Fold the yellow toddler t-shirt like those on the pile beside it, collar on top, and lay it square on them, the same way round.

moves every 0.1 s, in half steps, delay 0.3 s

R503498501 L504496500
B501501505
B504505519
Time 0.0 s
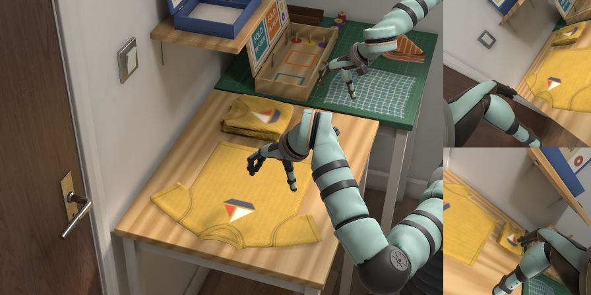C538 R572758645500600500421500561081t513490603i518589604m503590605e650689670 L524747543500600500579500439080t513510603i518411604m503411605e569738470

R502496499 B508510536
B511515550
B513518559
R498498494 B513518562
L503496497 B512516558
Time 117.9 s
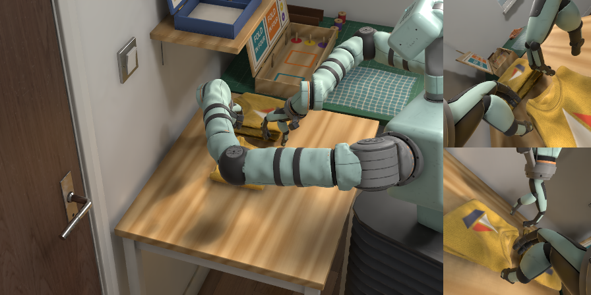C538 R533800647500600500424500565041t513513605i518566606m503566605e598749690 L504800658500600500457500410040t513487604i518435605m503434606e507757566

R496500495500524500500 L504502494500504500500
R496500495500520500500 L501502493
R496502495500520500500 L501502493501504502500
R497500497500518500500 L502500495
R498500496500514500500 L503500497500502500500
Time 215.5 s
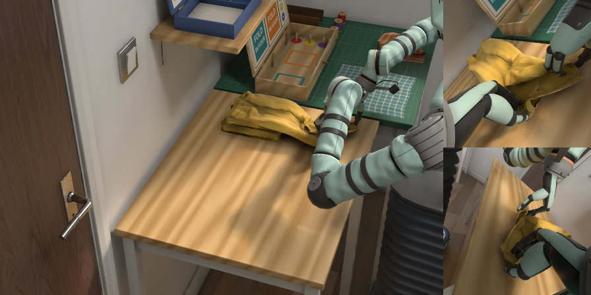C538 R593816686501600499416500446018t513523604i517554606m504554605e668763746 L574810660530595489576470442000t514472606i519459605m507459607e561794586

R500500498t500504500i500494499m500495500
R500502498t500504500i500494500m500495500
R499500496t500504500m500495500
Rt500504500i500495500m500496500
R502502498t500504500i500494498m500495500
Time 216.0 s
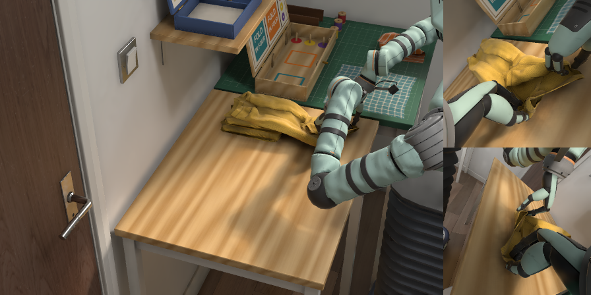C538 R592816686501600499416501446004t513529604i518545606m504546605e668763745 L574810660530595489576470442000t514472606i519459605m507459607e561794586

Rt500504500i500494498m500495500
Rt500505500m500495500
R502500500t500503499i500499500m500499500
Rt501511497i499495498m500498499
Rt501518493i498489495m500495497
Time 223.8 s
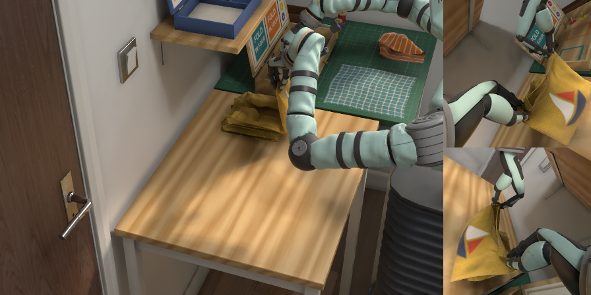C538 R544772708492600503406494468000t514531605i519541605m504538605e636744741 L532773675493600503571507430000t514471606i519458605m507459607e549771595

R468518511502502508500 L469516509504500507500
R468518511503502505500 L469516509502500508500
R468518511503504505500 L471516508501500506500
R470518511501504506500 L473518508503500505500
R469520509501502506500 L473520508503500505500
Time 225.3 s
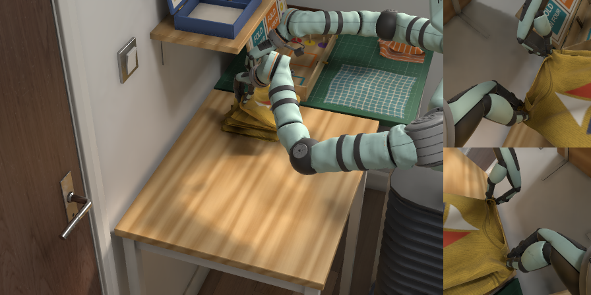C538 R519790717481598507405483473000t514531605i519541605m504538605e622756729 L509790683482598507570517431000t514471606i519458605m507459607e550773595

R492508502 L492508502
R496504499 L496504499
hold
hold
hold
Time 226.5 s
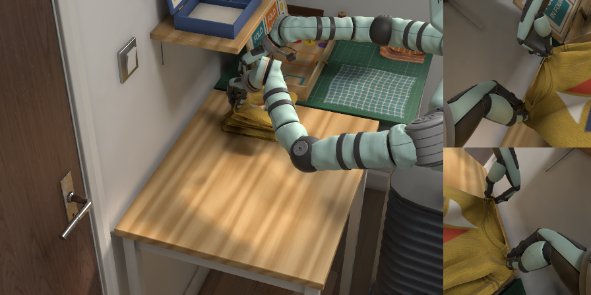C538 R515795719483598506404485477000t514531605i519541605m504538605e618758726 L505795685484599506571515431000t514471606i519458605m507459607e551773597

R498506498498510498500 L496508501499496496500
R498508498498510498500 L498508500500496498500
R496508499498510498500 L498508500500494498500
R496506499498510498500 L496508501499494496500
R498506498498510500500 L497508503501496496500
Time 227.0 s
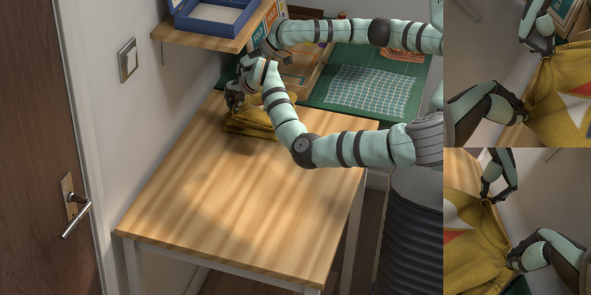C538 R514798719485599505402486485000t514531605i519541605m504538605e617758724 L504798686487599504574512434000t514471606i519458605m507459607e552772599

R500504498500508500500 L498506500502496498500
R500504498500506498500 L500504498500496498500
L500500498
hold
hold
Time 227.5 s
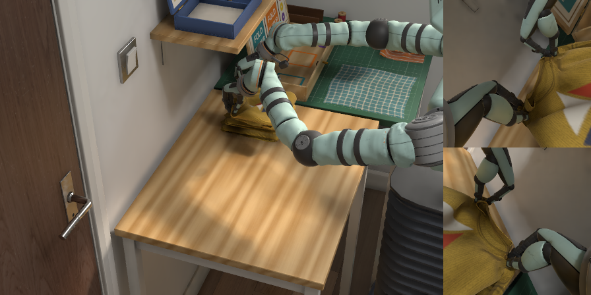C538 R513800719487599505401487493000t514531605i519541605m504538605e615759722 L503800686491599504578510438000t514471606i519458605m507459607e552772602

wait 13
R500496498 L500496500500498500500
R498494498500502500500t501518493i497491496m499498498 L498496500t500481493i497509496m497507496
R498494498t500503497i499505500m499510500 L498496500500498500500t499495497i499496500m497495498
R498496498t499489499i500517501m499522502 L496494501500496502500t499508499i500484501m498484499
R498494498500502502500t500485500i501519500m500518501 L496494501t499513499i500481500m499483499
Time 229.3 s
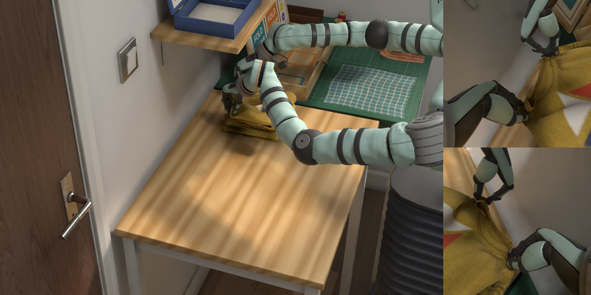C538 R512800719487599505401487493000t514531605i519541605m504538605e614758722 L503800687491600503578509439000t514471606i519458605m507459607e553771602

R498494500t500484500i500518499m500516500 L498494500502498500500t499515500i499482499m499484499
R498496500500502500500t500492500i500508499m500507499 L498496500502496500500t500508500i499491499
R496496499 L498496500i499498500m500496500
R495494497500502500500 L496494499500496500500i500501500
R497494497 L496494499
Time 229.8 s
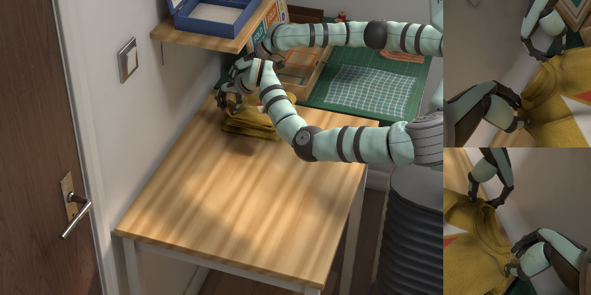C538 R511800720487599505401487495029t513518604i518561605m503560605e613758720 L501800688490599504580510441030t512482604i518439605m504441605e553770604

R498494498 L498494500500498500500
R498494500500502500500 L498494500500498502500t500499500
hold
L502496498500498500500
hold
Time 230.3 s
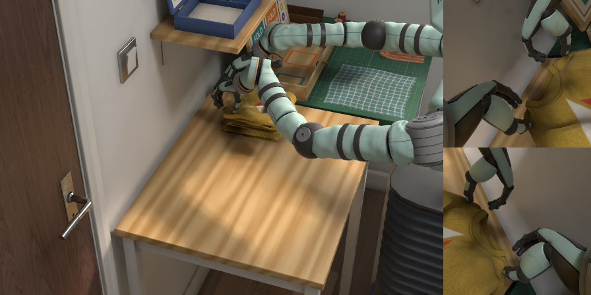C538 R509799720487599505401487496032t513517604i518562605m503562605e611757718 L500799688490599504582510443032t513484604i518439605m504438605e553768606

hold
hold
hold
R505496497 L505496497
hold
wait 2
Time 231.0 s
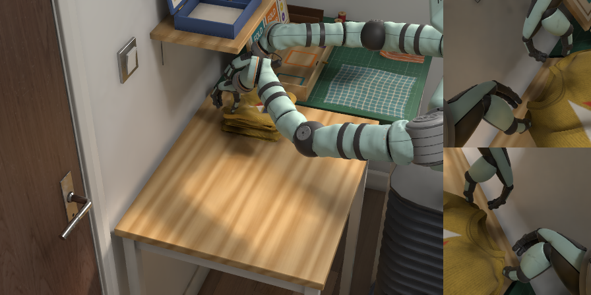C538 R509799720487599505401487497032t513517604i518562605m503562605e611757718 L499799688490599503582510444032t513483604i518439605m504438605e553768606

R503488497500500502500t500494500i500506500m500506500 L502490498500502500500
R503480497t500489500i500511500m500511500 L501482496500504502500
R506476501500500502500 L503476495
R508474500503500503500t500493500 L503474493502504502500
R508474500 L504472491500506502500
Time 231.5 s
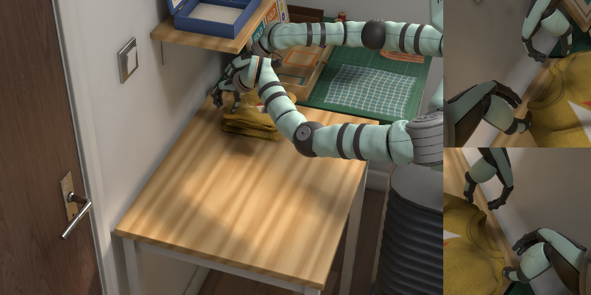C538 R509798720486599505401486497042t513512604i518567605m503567605e612757719 L499798688490599504581511443032t513483604i518439605m504438605e553768605

R510474500500502500500 L506474489500506502500
R516474500498504500500 L512474487500508500500
R525474501498506500500 L518474482498508500500
R533476501498508498500 L524474478498508500500
R537478502498508498500 L528476478500510500500
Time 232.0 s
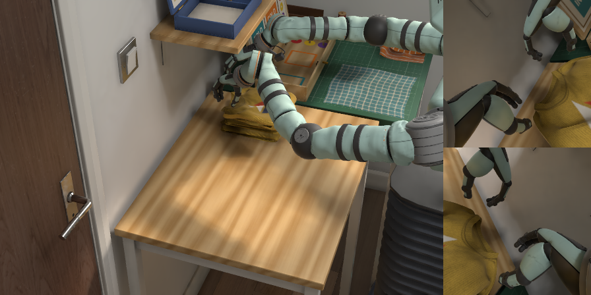C538 R512791721485599506401485499055t513506604i518573605m503573605e614755723 L501791686489599505577512438032t513483604i518439605m504438605e551768602

R537484500498508498500 L529480475500510500500
R534492499497508497500 L529484475498508498500
R534496499497510497500 L528488478498508498500e493504479
R534496499497510497500e518492517 L526488480500508498500
R532496497499508496500 L526490480499506496500
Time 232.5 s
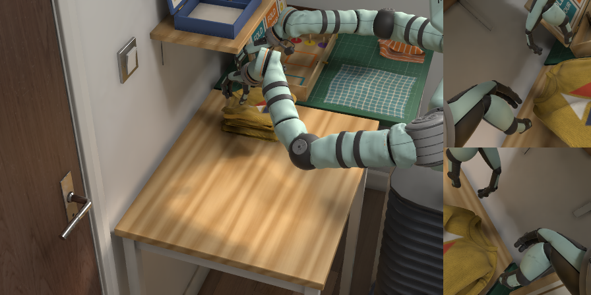C538 R520787721487599505401486506055t513505604i518573605m503573605e622753730 L507786680488599505572512432032t513483604i518439605m504438605e550771595

R530496496499508496500 L528490479497506497500
R530498496497508495500 L528490479497506497500
R530496497497508495500 L526492480497504497500
R526496496497506495500 L523494483497504497500
R524496497497506495500 L521494485
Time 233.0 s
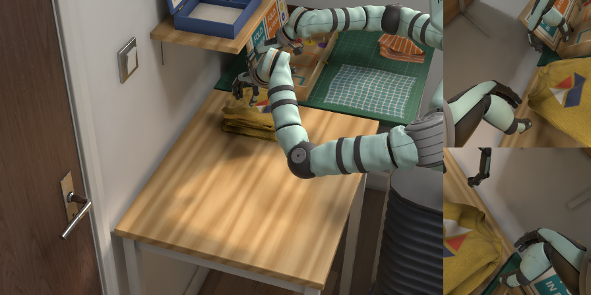C538 R528788721490599504402490515055t513505604i518573605m503573605e628752735 L515784675491599504568509427032t513483604i518439605m504438605e548773590

R520498496497506497500 L520496487499502496500
R516498497499506496500 L516498490499502496500
R511496495 L509496494
R505496497500500500500 L503496495
hold
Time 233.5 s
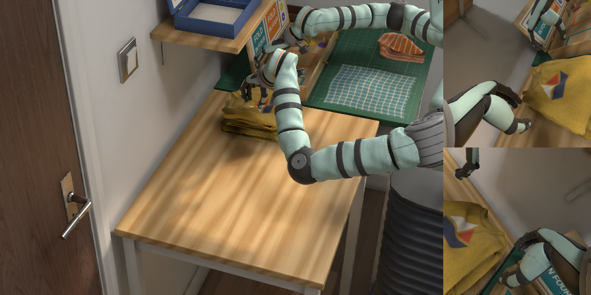C538 R534788720494600502403494521055t513505604i518573605m503573605e631751737 L520784672493600503566507426032t513483604i518439605m504438605e548775587

hold
hold
hold
R500496498
hold
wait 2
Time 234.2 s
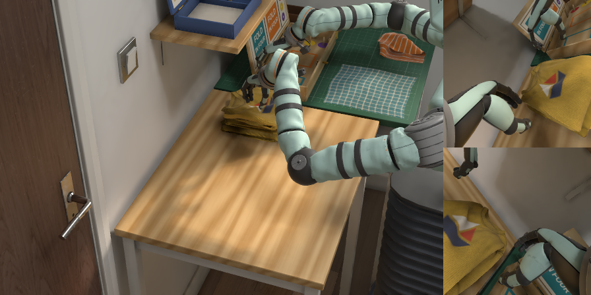C538 R534788720494600502403494521055t513505604i518573605m503573605e631751737 L520784671494600503566506425032t513483604i518439605m504438605e548775587

R502500502496502499500t500506500i500495500m500495500
R505506505494504499500i499496500m500498500
R506510507492504500500t500503500i500497500
R506512507489504498500t500503500i500498500m500499500
R506514507487504499500t500509500i500493500m500496500
R506518507488506501500t500502500i500498500m500499500
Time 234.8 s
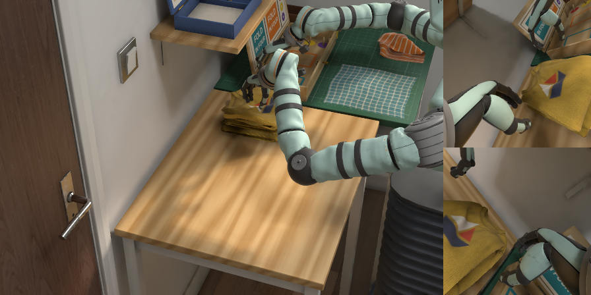C538 R535789721495600499403495523047t513510604i518569605m503570605e632752737 L520784671494600503566506425032t513483604i518439605m504438605e548775587

R505520505490506500500t500499500i500501500m500498500
R505518505490506500500i500503500
R505520503490506502500
R505522503492504502500
R502522502492504502500
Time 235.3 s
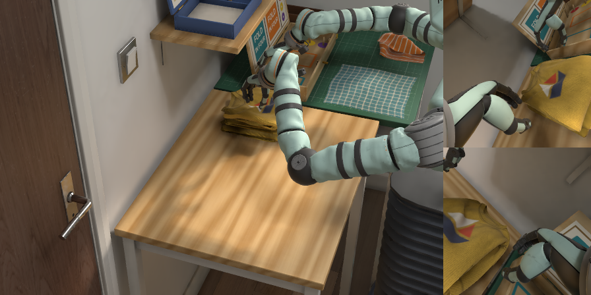C538 R536794723495599488404499528042t513513604i518567605m503568605e634755738 L520784671494600503566506425032t513483604i518439605m504438605e548775587

R502522500494504501500
R502518498496504501500
R503516497498504500500
R501514496
R500510492500502500500
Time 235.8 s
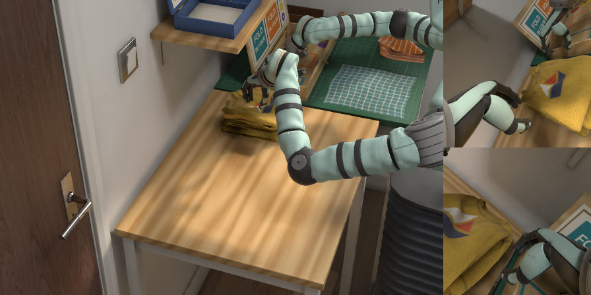C538 R536801724493598481405500533044t513511604i518568605m503567605e635759738 L520784671494600503566506425032t513483604i518439605m504438605e548775587

R500504492
R498500492500502500500
R498496492
R500496492
R500496492
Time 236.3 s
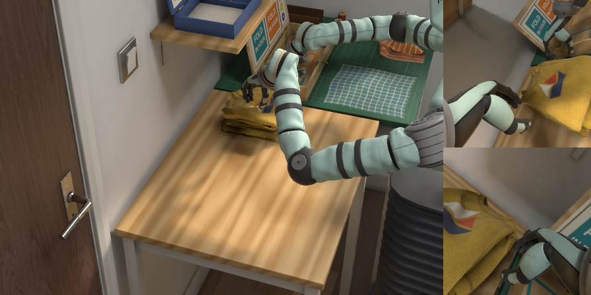C538 R536805723493598480406500535044t513511604i518568605m503567605e634761737 L520784671494600503566506425032t513483604i518439605m504438605e548775587

R498496490500502500500
R497496488
R500496490
R500496490
R498496490
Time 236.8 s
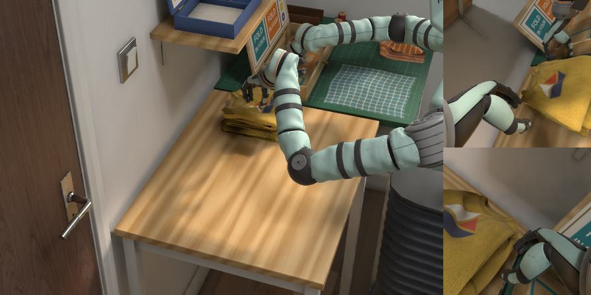C538 R535805721493598480407500536044t513511604i518568605m503567605e633761736 L520784671494600503566506425032t513483604i518439605m504438605e548775587

R497496488500502500500
R499496488
R499498488
R498498490
R498496490500502500500
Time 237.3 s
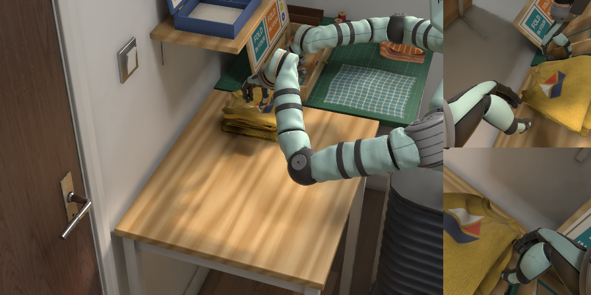C538 R534805718493598480407501537044t513511604i518568605m503567605e632761735 L520784671494600503566506425032t513483604i518439605m504438605e548775587

R500496490
R500496490
R500498492
R499498494
R499496494
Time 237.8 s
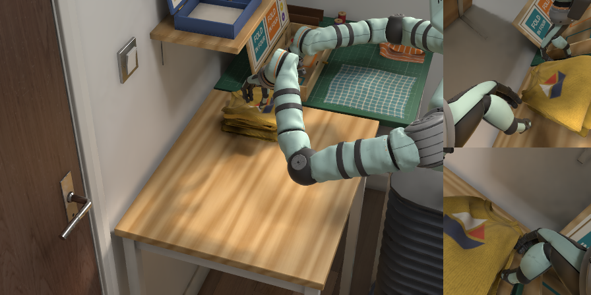C538 R533805716493598480407501538044t513511604i518568605m503567605e631761735 L520784671494600503566506425032t513483604i518439605m504438605e548775587

R501496496
hold
hold
R505494503500502500500
R506490509
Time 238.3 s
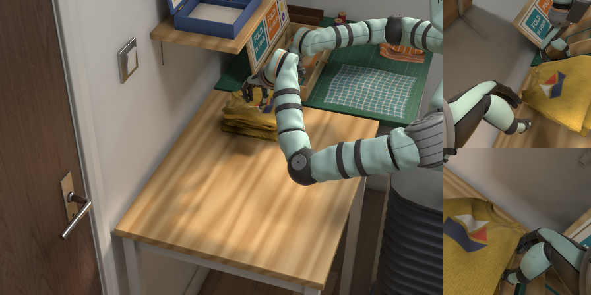C538 R533805715493598480407501538044t513511604i518568605m503567605e630762734 L520784671494600503566506425032t513483604i518439605m504438605e548775587

R507488513
R507486513502500500500
R509482512502498500500
R508478510502496500500
R508474508502496500500
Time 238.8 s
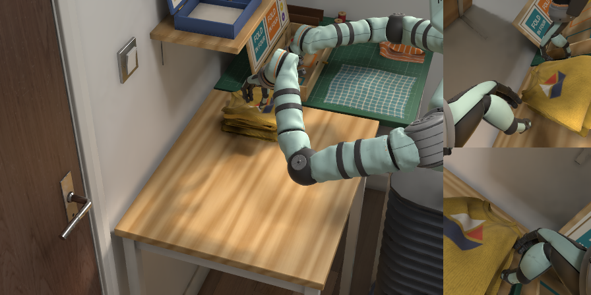C538 R534803718493598481408501538044t513511604i518568605m503567605e632760735 L520784671494600503566506425032t513483604i518439605m504438605e548775587

R508472508502496500500
R507474505504494501500
R509474502504494501500
R511474502504496499500
R513474501505496497500
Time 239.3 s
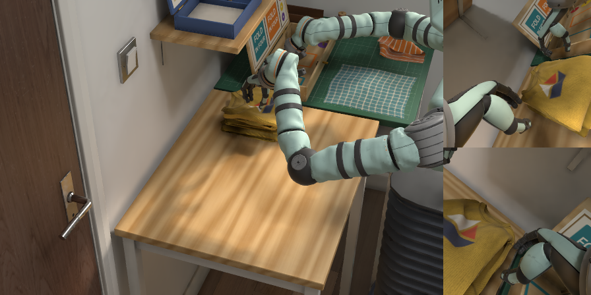C538 R536797720493598483406500534044t513511604i518568605m503567605e634757737 L520784671494600503566506425032t513483604i518439605m504438605e548775587

R512476499506494499500
R514476497504494499500
R513478495504496499500
R513480495506496499500
R511482495
